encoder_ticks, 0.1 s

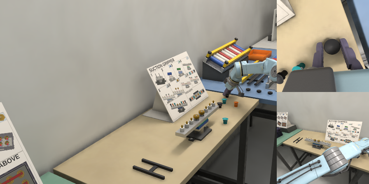R joints 48 71 22 38 -22 53 -40, 687 -500 28, 49 -13 -86, -25 -97 0, 35. Torso joints 498. Base. Camera 28 1241 715, 56 -76 -34, -81 -58 -5
2595,2861,2301,2482,1794,2646,1589,35,498,0,0,2048

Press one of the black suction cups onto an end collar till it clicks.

2595,2865,2301,2472,1793,2653,1584,35,498,0,0,2048
